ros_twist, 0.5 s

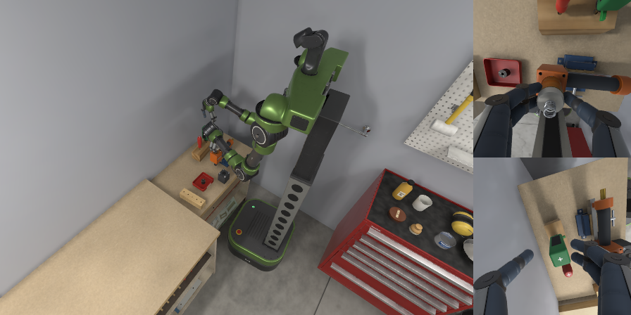R 625 -164 1014, 0 0 -100, -96 28 0, 57, tips 0 -38 145, 12 36 146, -12 37 147. L 469 -17 936, 1 0 -100, -12 -99 0, 30, tips 0 24 145, 12 -23 146, -12 -23 146. Base. Camera -116 1002 2218, 25 -60 -76, -88 -47 8

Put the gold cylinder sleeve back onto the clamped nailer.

right_twist: {linear: {x: 0.000, y: 0.000, z: 0.000}, angular: {x: 0.00, y: 0.00, z: 0.00}}
right_gripper: {position: 0.058}
right_thumb: {thumb_x: 0.000, thumb_y: 0.000, thumb_z: 0.000}
right_index: {index_x: 0.000, index_y: 0.000, index_z: 0.000}
right_middle: {middle_x: 0.000, middle_y: 0.000, middle_z: 0.000}
left_twist: {linear: {x: 0.002, y: -0.001, z: -0.009}, angular: {x: 0.00, y: 0.00, z: 0.00}}
left_gripper: {position: 0.015}
left_thumb: {thumb_x: 0.000, thumb_y: 0.000, thumb_z: 0.000}
left_index: {index_x: 0.000, index_y: 0.000, index_z: 0.000}
left_middle: {middle_x: 0.000, middle_y: 0.000, middle_z: 0.000}
cmd_vel: {linear: {x: 0.000, y: 0.000}, angular: {z: 0.000}}
